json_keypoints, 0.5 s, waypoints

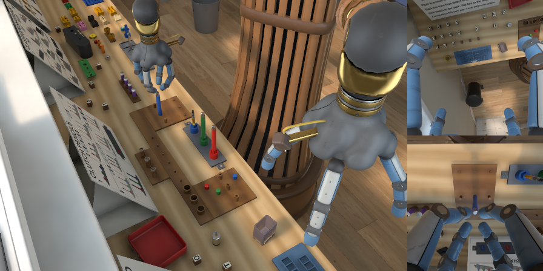R 411 -297 152, 0 0 -100, 98 19 0, 26, tips 0 -23 179, 22 0 179, 0 23 179, -23 0 179. L 849 358 481, 0 0 -100, 0 -100 0, 195, tips 0 110 179, 110 0 179, 0 -110 179, -110 0 179. Camera 1302 361 1020, -61 -33 -72, -45 89 -2
{"right": {"points": [410.7, -297.4, 272.2, 388.4, -301.6, 152.2, 433.4, -293.1, 152.3], "thumb": [0.0, -22.7, 179.1], "index": [22.5, 0.3, 178.7], "middle": [-0.1, 22.7, 178.9], "ring": [-22.7, 0.2, 179.1]}, "left": {"points": [849.0, 357.6, 600.6, 848.8, 250.1, 480.4, 848.7, 465.5, 480.8], "thumb": [0.0, 109.8, 178.8], "index": [109.8, 0.0, 178.8], "middle": [0.0, -109.8, 178.8], "ring": [-109.8, 0.0, 178.8]}}

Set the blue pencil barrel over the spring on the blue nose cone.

{"right": {"points": [410.5, -297.8, 229.4, 388.2, -302.0, 109.4, 433.1, -293.5, 109.5], "thumb": [0.0, -23.0, 179.2], "index": [22.5, 0.9, 178.8], "middle": [-0.3, 22.7, 178.8], "ring": [-22.9, 0.8, 179.0]}, "left": {"points": [848.6, 357.9, 600.8, 848.5, 250.3, 480.6, 848.5, 465.7, 480.9]}}
